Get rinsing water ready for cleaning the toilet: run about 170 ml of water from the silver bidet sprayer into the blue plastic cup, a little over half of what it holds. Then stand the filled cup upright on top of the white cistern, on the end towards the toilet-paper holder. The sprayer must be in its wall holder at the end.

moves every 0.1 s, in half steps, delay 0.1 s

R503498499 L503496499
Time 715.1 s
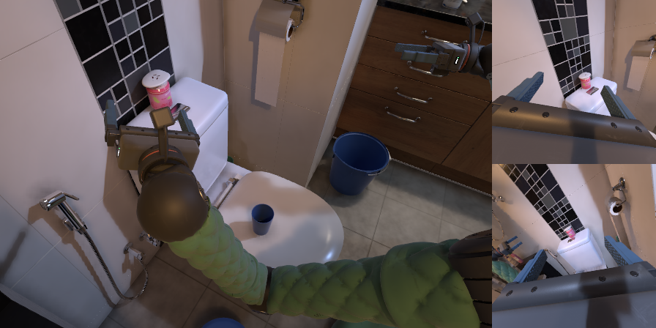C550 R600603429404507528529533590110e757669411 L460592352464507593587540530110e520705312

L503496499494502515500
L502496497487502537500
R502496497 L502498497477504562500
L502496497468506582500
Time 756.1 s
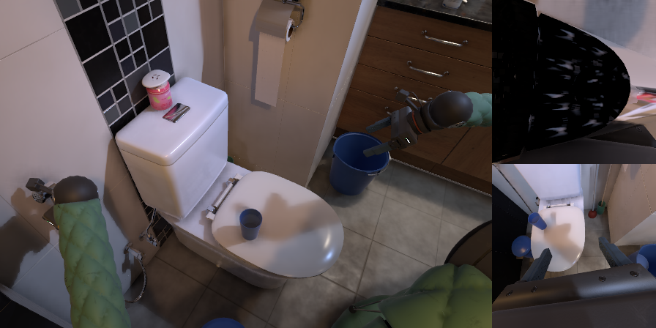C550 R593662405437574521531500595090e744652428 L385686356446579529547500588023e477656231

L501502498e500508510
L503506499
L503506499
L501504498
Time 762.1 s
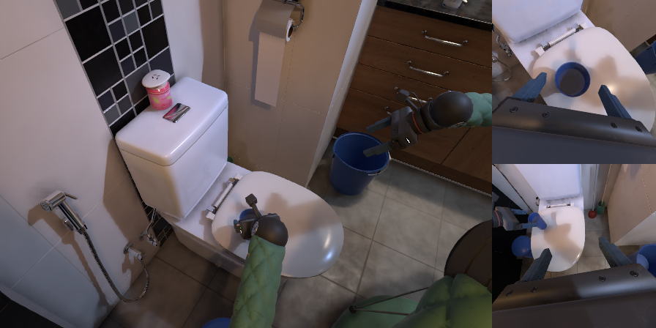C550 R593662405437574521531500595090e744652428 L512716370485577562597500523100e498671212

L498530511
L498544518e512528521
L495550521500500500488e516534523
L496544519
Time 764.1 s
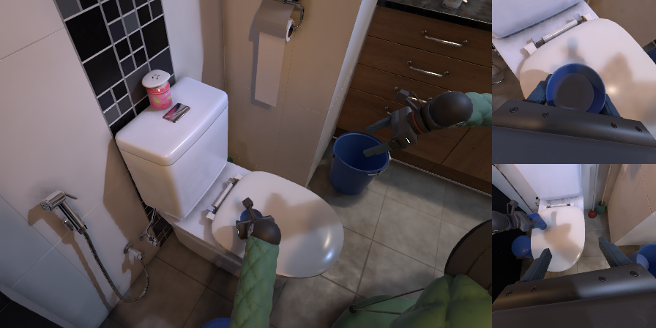C550 R593662405437574521531500595090e744652428 L510732378485577563597500523072e501680219

L500468500e491496506
L501460498e485490507
L501462498e485490507
L501474498e491494506
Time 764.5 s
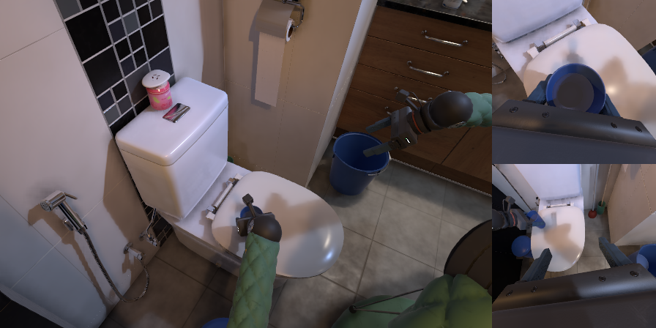C550 R593662405437574521531500595090e744652428 L510725378485576563597500523072e499678219

Le498500506
hold
hold
hold
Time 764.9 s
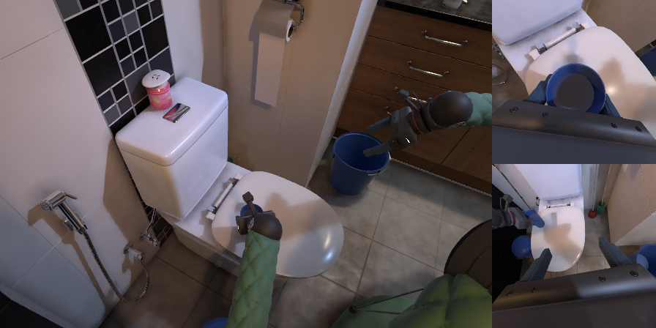C550 R593662405437574521531500595090e744652428 L510725378485576563597500523072e499678219

hold
L499484504
L499470512
L496452519e477496530
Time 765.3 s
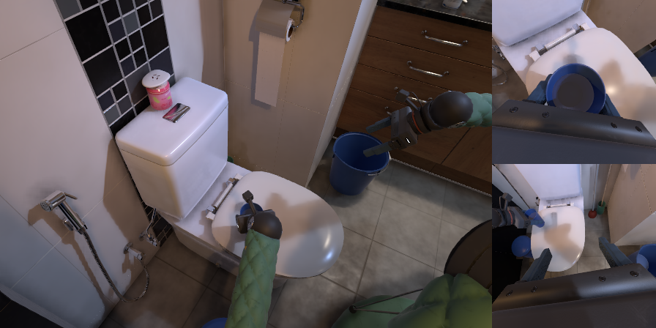C550 R593662405437574521531500595090e744652428 L510723378485576563597500523072e499677219

L495436528e471494538
L493420534e463490550
L492406540e458488561
L491400545e458488568
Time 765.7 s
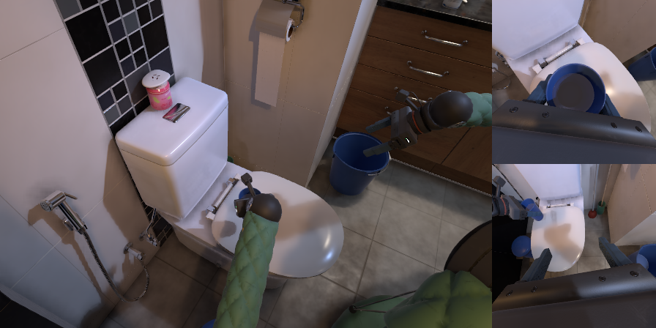C550 R593662405437574521531500595090e744652428 L508709385485577563597500523072e493675226

L492396548e456486574
L493400546e458484575
L492396548e459484581
L490396546500500500500e463484582
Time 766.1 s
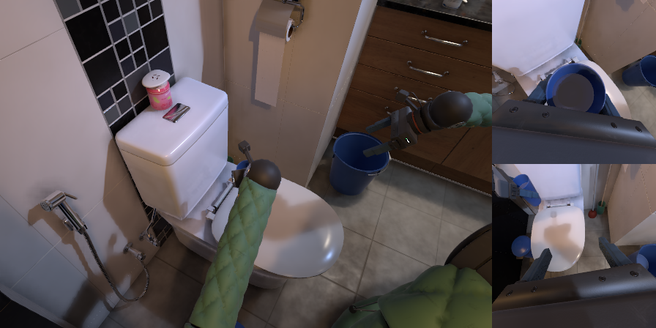C550 R593662405437574521531500595090e744652428 L506685397485577562597500523072e481671244

L490396546e467484584
L492396548e469482588
L492398548e473484588
L488400550e478484592
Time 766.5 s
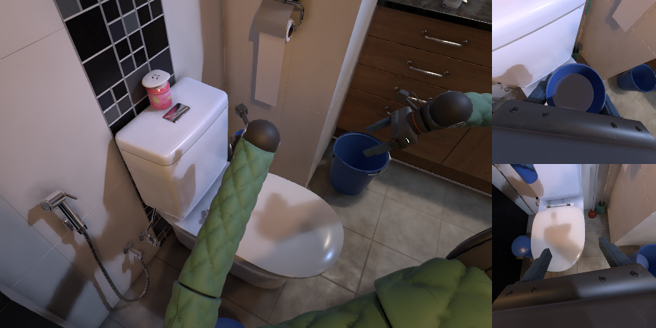C550 R593662405437574521531500595090e744652428 L504666406485577562597500523072e476668258

L484406552500498500500e481486594
L475412558500496500500e488488599
L462420569502494501500e493488602
L453438575502492501500e499490597
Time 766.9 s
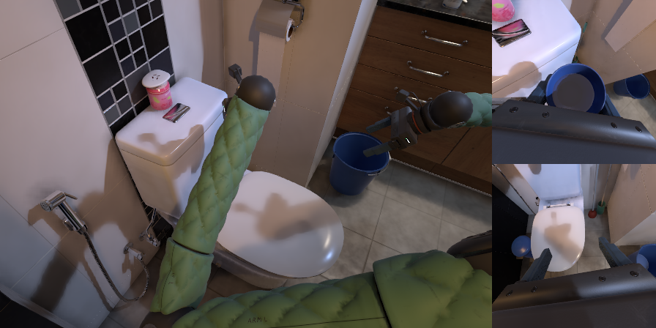C550 R593662405437574521531500595090e744652428 L499647419484577562597500525072e471664278

L444452578502488501500e505494595
L437470581502486501500e509496589
L433484580502484501500e512498581
L428496579502484501500e516498576
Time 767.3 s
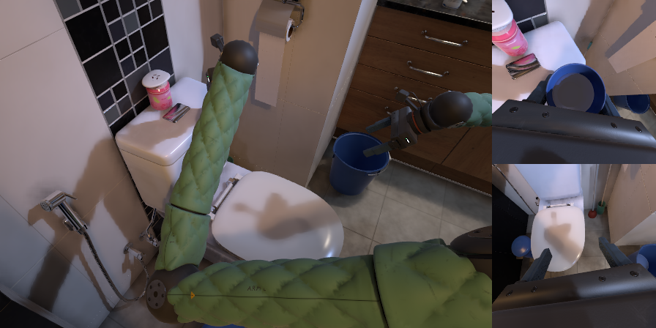C550 R593662405437574521531500595090e744652428 L484639438477577560594500535072e472661301

L427502578502484501500e517498575
L435504570502486501500e517498567
L443504562502486501500
L457506545502488501500
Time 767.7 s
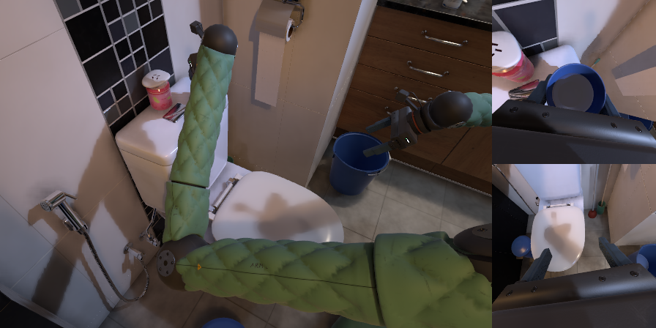C550 R593662405437574521532500595090e744652428 L469640455471577557589500545072e475660314

L472512530500492500500
L483518518
L493520507502498501500
L499524502
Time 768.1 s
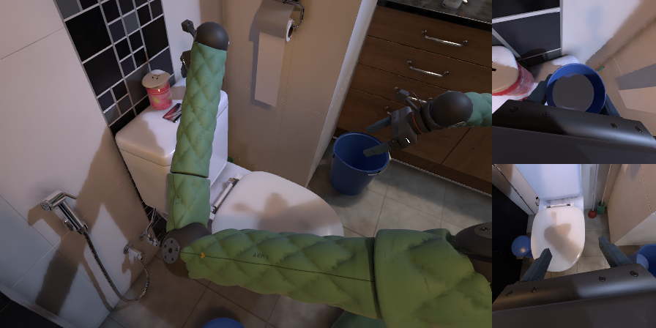C550 R593662405437574521531500595090e744652428 L464645460469577556587500549072e476660317

L501524498
L502522497
L502518497e512516503
hold
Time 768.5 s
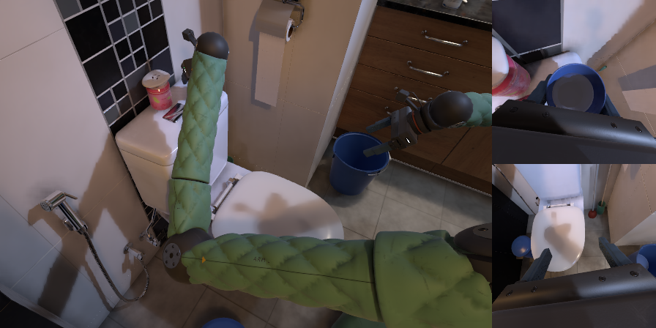C550 R593662405437574521531500595090e744652428 L464650460469577556587500549072e476662316

L504500498
hold
L503500499
L503502499498500499520
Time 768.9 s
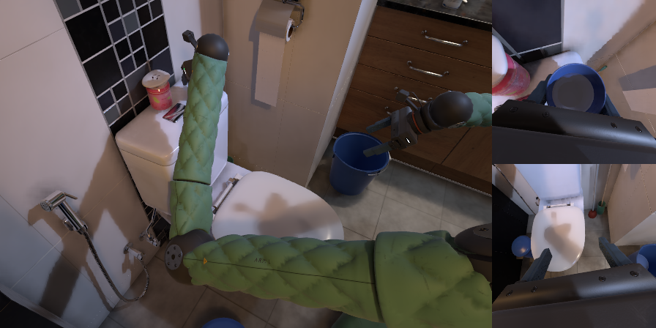C550 R593662405437574521531500595090e744652428 L464650460468576556587500549072e477663316

hold
L503500499499500502500
L503500499
hold
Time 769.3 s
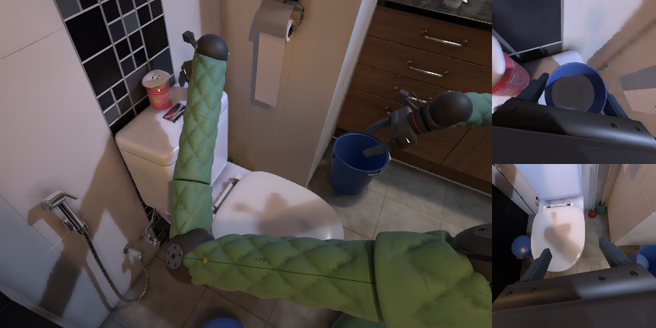C550 R593662405437574521531500595090e744652428 L464651460468577556587501549092e477663316

hold
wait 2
L504494498
L507484490
L512470479
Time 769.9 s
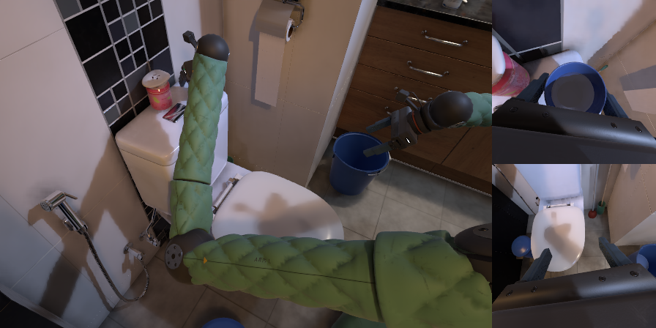C550 R593662405437574521531500595090e744652428 L464651460468577556587501549092e477663316

L520452463
L527440453
L531440444e490490483
L539442437e490494479
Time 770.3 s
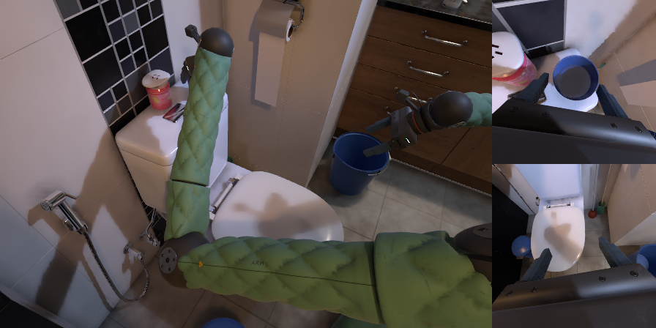C550 R593662405437574521531500595090e744652428 L468642453468577556587501549092e474661312

L543448427e487494469
L546452420e486492464
L546458420e487494462
L545464424e489494466
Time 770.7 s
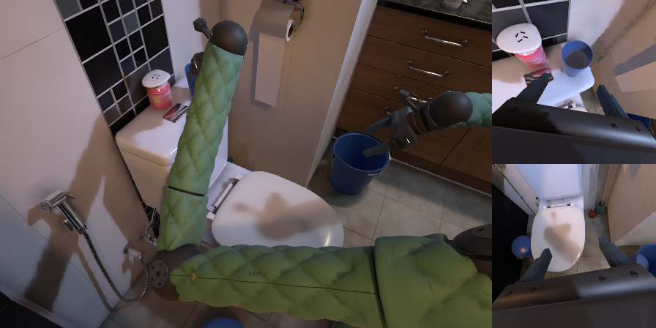C550 R593662405437574521531500595090e744652428 L477631438468577556587501549092e471658305

L534476443e493498475
L523484463e497500486
L512490482
hold
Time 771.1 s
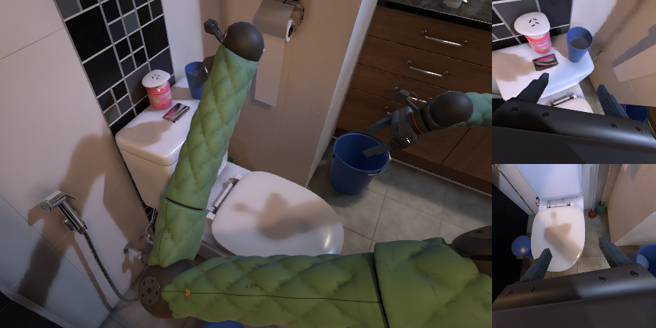C550 R593662405437574521531500595090e744652428 L484626425468577556587501549092e469657298

L502496497
hold
hold
hold
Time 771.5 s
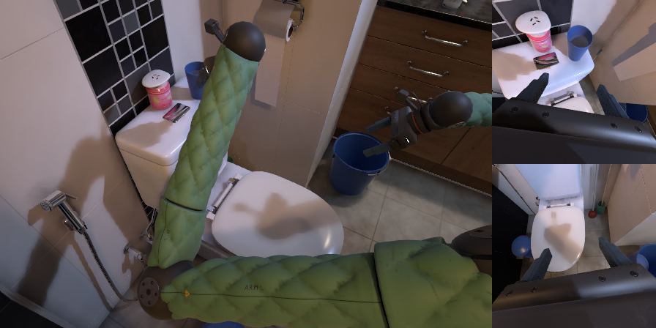C550 R593662405437574521531500595090e744652428 L484626424468577556587501549092e469657297

hold
hold
hold
hold
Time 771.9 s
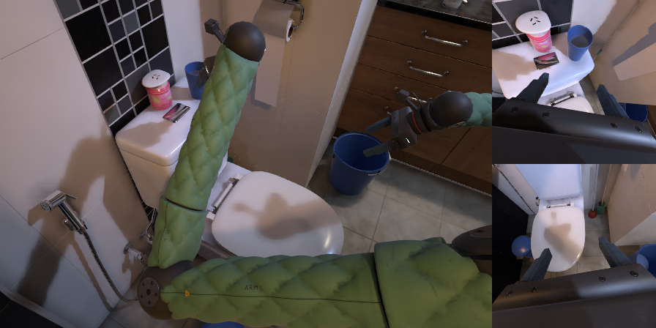C550 R593662405437574521531500595090e744652428 L484626424468577556587501549092e469657297

hold
hold
hold
hold
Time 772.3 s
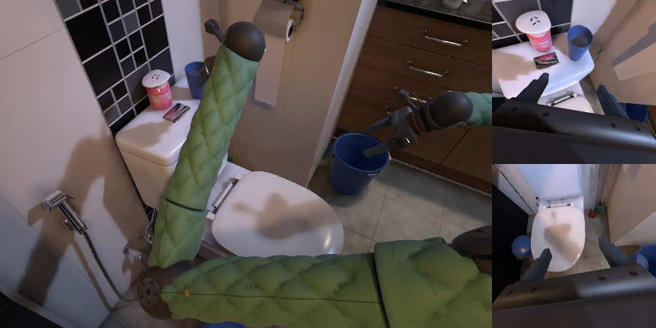C550 R593662405437574521531500595090e744652428 L484626424468577556587501549092e469657297

done
